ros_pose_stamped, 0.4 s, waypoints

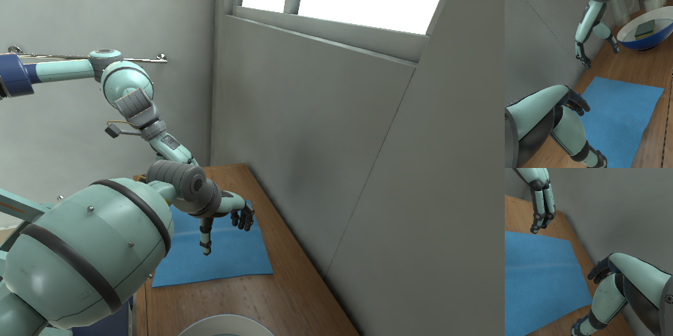R 600 -269 136, 7 -8 -99, 84 54 2, 80, tips 15 -1 124, 21 94 125, 4 94 125, -13 95 122. L 529 -71 130, 0 1 -100, -78 62 1, 80, tips 15 1 125, 21 -94 125, 4 -94 125, -13 -95 122. Camera 473 -627 548, 37 76 -53, 92 -37 11
right_pose: {position: {x: 0.6002, y: -0.2693, z: 0.1364}, orientation: {x: 0.479, y: 0.876, z: -0.017, w: 0.051}}
right_gripper: {position: 0.0803}
right_thumb: {thumb_x: 0.0150, thumb_y: -0.0010, thumb_z: 0.1244}
right_index: {index_x: 0.0214, index_y: 0.0943, index_z: 0.1255}
right_middle: {middle_x: 0.0042, middle_y: 0.0944, middle_z: 0.1255}
right_ring: {ring_x: -0.0125, ring_y: 0.0945, ring_z: 0.1221}
left_pose: {position: {x: 0.5292, y: -0.0711, z: 0.1305}, orientation: {x: -0.434, y: 0.901, z: 0.003, w: 0.000}}
left_gripper: {position: 0.0797}
left_thumb: {thumb_x: 0.0152, thumb_y: 0.0006, thumb_z: 0.1245}
left_index: {index_x: 0.0212, index_y: -0.0942, index_z: 0.1254}
left_middle: {middle_x: 0.0042, middle_y: -0.0941, middle_z: 0.1249}
left_ring: {ring_x: -0.0126, ring_y: -0.0950, ring_z: 0.1217}

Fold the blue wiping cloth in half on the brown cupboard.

right_pose: {position: {x: 0.5462, y: -0.2755, z: 0.1377}, orientation: {x: 0.673, y: 0.740, z: -0.002, w: 0.011}}
right_gripper: {position: 0.0799}
right_thumb: {thumb_x: 0.0154, thumb_y: -0.0010, thumb_z: 0.1244}
right_index: {index_x: 0.0214, index_y: 0.0941, index_z: 0.1255}
right_middle: {middle_x: 0.0042, middle_y: 0.0942, middle_z: 0.1255}
right_ring: {ring_x: -0.0125, ring_y: 0.0947, ring_z: 0.1221}
left_pose: {position: {x: 0.5632, y: -0.0180, z: 0.1306}, orientation: {x: -0.622, y: 0.783, z: 0.004, w: 0.004}}
left_thumb: {thumb_x: 0.0153, thumb_y: 0.0006, thumb_z: 0.1245}
left_index: {index_x: 0.0212, index_y: -0.0941, index_z: 0.1248}
left_middle: {middle_x: 0.0042, middle_y: -0.0940, middle_z: 0.1249}
